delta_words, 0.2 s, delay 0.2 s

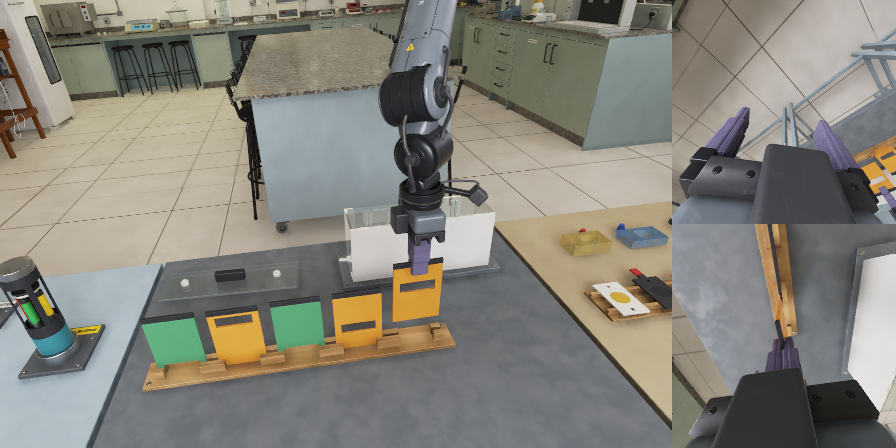R 114 433 583, -1 100 0, -15 0 99, 4. L 219 284 -22, 0 100 0, -70 0 71, 94. Base. Camera 1415, -3 50 86, 100 7 0

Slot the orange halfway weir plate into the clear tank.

R right 6 up 58 away 23 ccw 16 close 4 L right 0 B500500500
